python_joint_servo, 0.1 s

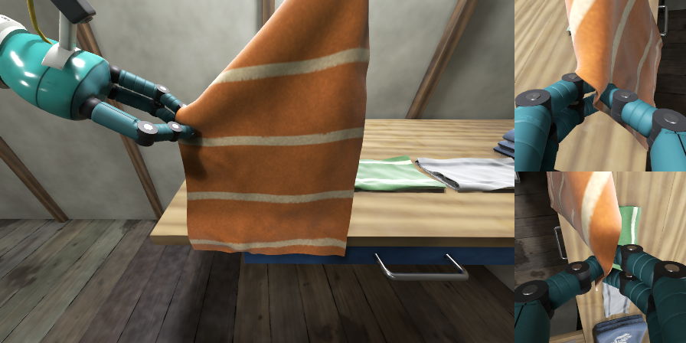R joints 137 53 -104 98 118 -83 65, 444 -110 1175, 20 -14 -97, 98 0 20, 0, tips 0 -4 143, 12 6 145, -12 6 146. L joints 36 63 -30 122 -92 46 -129, 432 101 994, 32 -78 -53, -94 -19 -29, 0, tips 0 7 145, 12 -3 145, -12 -3 146. Torso joints 489. Base. Head 0 32. Camera 198 0 1068, 85 0 -53, 0 -100 0
right.servo_j([2.391, 0.917, -1.820, 1.713, 2.056, -1.443, 1.136])
right.gripper.move(0.000)
right.move_thumb(0.000, -0.004, 0.143)
right.move_index(0.012, 0.006, 0.145)
right.move_middle(-0.012, 0.006, 0.146)
left.servo_j([0.631, 1.098, -0.521, 2.128, -1.598, 0.800, -2.260])
left.gripper.move(0.000)
left.move_thumb(0.000, 0.007, 0.145)
left.move_index(0.012, -0.003, 0.145)
left.move_middle(-0.012, -0.003, 0.146)
torso.move(0.489)
base.move(0.000, 0.000, 0.000)
head.move(-0.001, 0.558)

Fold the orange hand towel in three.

right.servo_j([2.374, 0.896, -1.840, 1.675, 2.021, -1.411, 1.118])
right.move_thumb(0.000, 0.003, 0.139)
right.move_index(0.012, 0.000, 0.142)
right.move_middle(-0.012, -0.002, 0.142)
left.servo_j([0.647, 1.069, -0.535, 2.075, -1.597, 0.796, -2.311])
left.move_thumb(0.000, -0.004, 0.139)
left.move_index(0.012, 0.002, 0.142)
left.move_middle(-0.012, 0.006, 0.142)
head.move(-0.001, 0.556)
